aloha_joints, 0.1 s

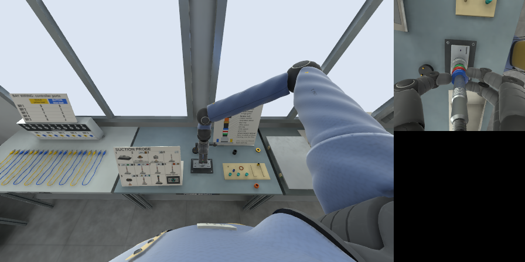R joints 88 32 -120 115 -62 -15 -1, 599 -129 142, 0 1 -100, -99 16 0, 26, tips 0 -26 158, 15 21 160, -15 23 160. Torso joints 934. Base. Head -9 48. Camera 136 -18 947, 66 -10 -75, -16 -99 0
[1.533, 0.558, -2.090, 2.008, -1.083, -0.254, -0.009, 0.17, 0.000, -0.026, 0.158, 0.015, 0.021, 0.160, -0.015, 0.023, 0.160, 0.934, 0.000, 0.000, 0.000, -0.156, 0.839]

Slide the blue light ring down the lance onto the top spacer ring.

[1.532, 0.560, -2.086, 2.008, -1.086, -0.253, 0.016, 0.07, 0.000, -0.025, 0.158, 0.015, 0.020, 0.160, -0.015, 0.022, 0.160, 0.934, 0.000, 0.000, 0.000, -0.156, 0.839]
